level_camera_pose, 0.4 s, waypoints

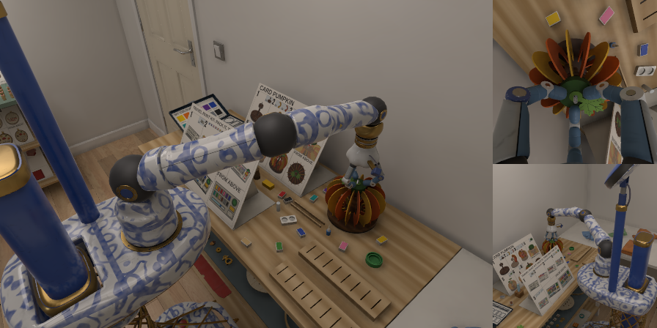R 301 678 770, 0 100 0, -91 0 41, 28, tips 0 -22 133, 19 11 133, -19 11 133. Base. Camera 821, -4 60 80, 100 6 0
R575669443500600500409500541028t500500500i500500500m500500500 B500500500

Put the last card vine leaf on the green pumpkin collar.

R572657444500600500412500547028i500501500m500501500
